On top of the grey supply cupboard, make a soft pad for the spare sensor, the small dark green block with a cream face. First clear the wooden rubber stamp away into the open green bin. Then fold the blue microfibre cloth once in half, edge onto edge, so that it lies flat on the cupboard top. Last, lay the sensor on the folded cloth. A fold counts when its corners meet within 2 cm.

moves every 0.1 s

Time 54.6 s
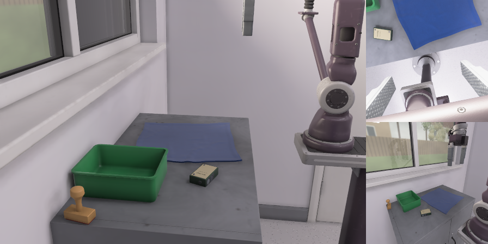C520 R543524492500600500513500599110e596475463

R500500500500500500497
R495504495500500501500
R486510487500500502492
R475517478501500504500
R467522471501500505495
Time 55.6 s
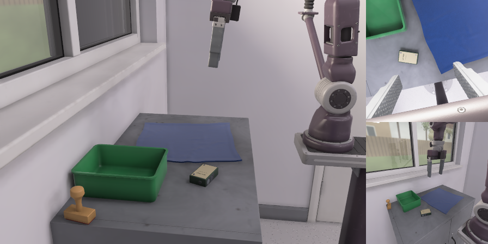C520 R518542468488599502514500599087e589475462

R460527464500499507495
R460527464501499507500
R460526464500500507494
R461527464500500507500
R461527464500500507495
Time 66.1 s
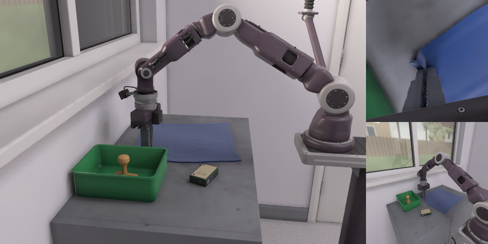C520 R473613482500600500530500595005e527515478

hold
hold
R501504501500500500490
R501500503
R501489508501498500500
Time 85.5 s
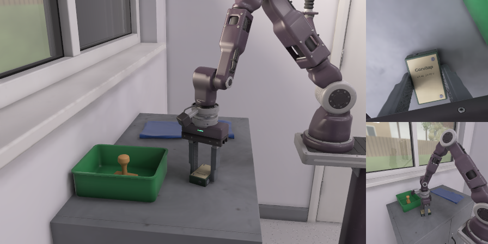C520 R513613450500600500413500549047e544493465

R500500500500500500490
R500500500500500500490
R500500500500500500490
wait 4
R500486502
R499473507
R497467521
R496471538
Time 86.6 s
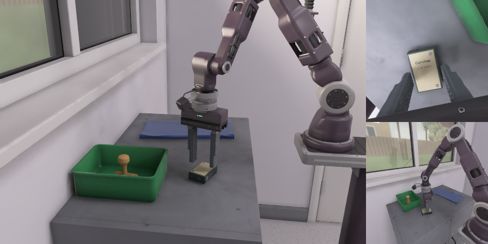C520 R513603456500600500413500549048e550489470

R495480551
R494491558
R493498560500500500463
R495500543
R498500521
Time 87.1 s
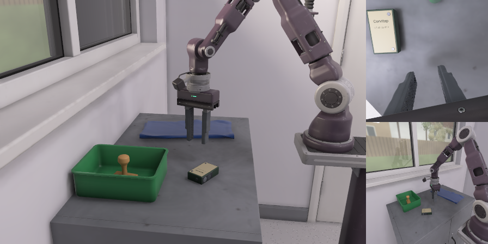C520 R510599480500600499413501549032e555489485

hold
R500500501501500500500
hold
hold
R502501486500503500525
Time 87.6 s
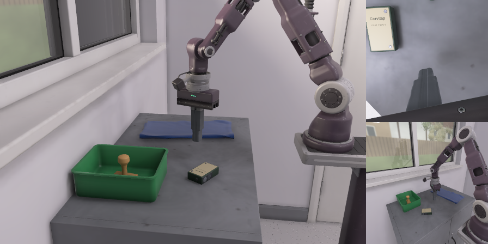C520 R510599480500600500413500549000e555489485

R503501471500505500540
R505502456500508500540
R506503448500510500540
R506502449500510500540
R505502456500508500534
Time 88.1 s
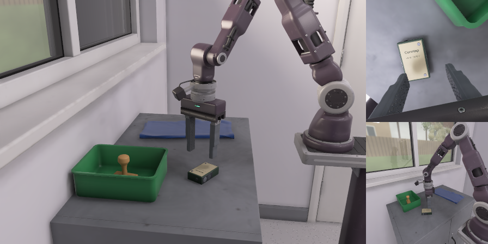C520 R512600458500600501421499561072e554487472

R503501474499505500500
R502501489
hold
R500500500
hold
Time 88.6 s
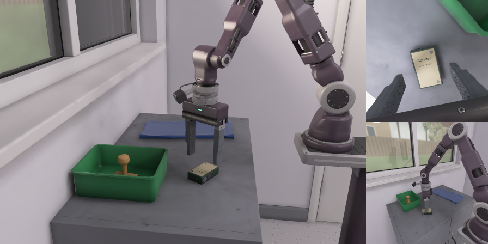C520 R513600453500600500423500564075e553487468

R500508500
R500523500
R500531500
R500529500
R500520500
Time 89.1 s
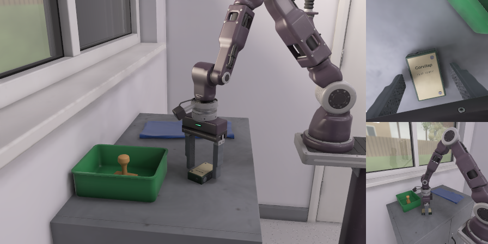C520 R513611453500600500423500564075e546492466

hold
R500502500
hold
R500500500500500500460
R500500500500500500460
R500500500500500500460
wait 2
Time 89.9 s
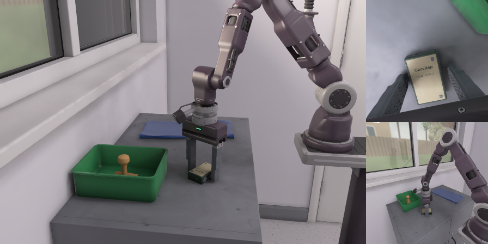C520 R513613453500600500423500564056e545493465

R500500500500500500460
R500500500500500500490
R500500500500500500490
R500500500500500500490
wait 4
R499486501
R499473506
R498467520
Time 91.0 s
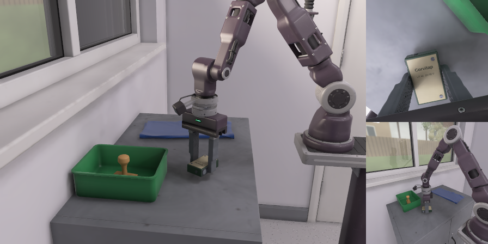C520 R513606455499600500423500564047e548490467

R496470536
R494480549
R493490556
R493497559
R493499559
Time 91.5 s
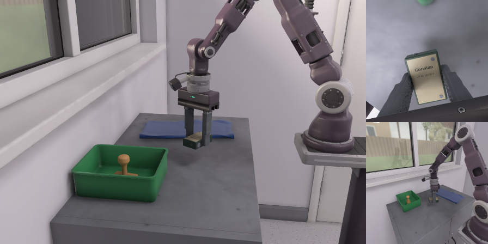C520 R509599480500600499423501564047e555488481

R493500560
R493500560e502512533
R493500559
R493500559
R493501560
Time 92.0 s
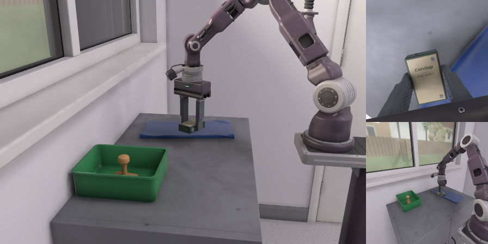C520 R506599509500600499423501564047e556494498

R493502560
R493505559
R493509556
R494517544
R496524532
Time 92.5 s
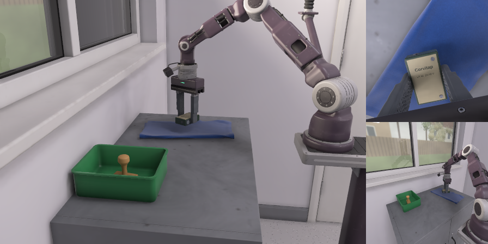C520 R502604534500600499423501564047e554506512

R498524517
R499519507
R500511501
hold
hold
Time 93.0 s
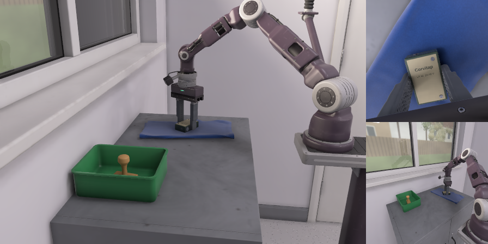C520 R502610537500600500423500564047e551511515

hold
R500500500500500500525
hold
hold
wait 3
R500499500
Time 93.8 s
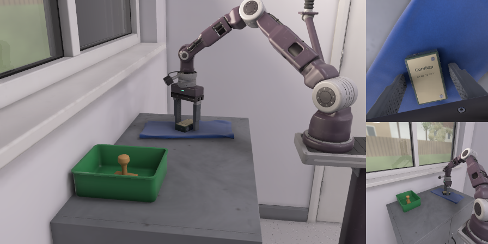C520 R502610537500600500423500564072e551511515

R500491500
R500480500
R501469499
R504461496
R512461490
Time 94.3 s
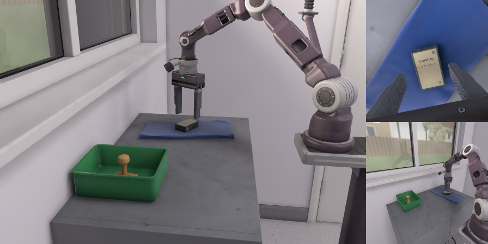C520 R503597536499600500423499564072e555506512

R519464485e522474487
R522470482
R520477483
R513487490
R506495496
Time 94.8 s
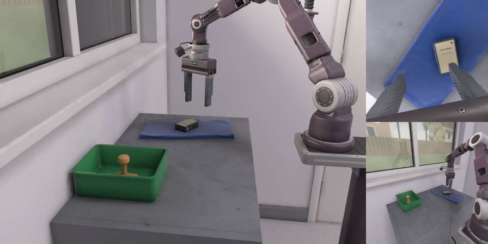C520 R512585530499600500423499564072e565494505

hold
hold
hold
hold
hold
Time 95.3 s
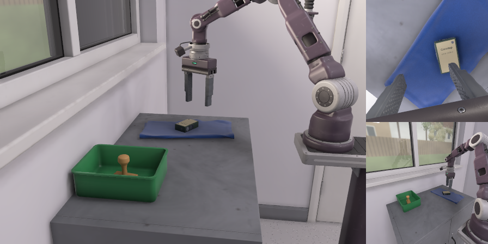C520 R512585530500600500423500564072e565494505

hold
hold
hold
hold
hold
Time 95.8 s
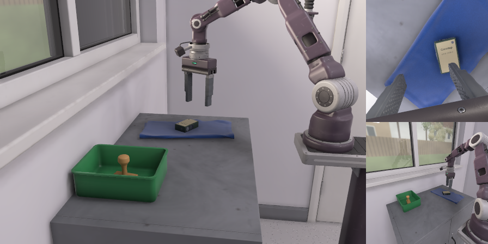C520 R512585530500600500423500564072e565494505

done
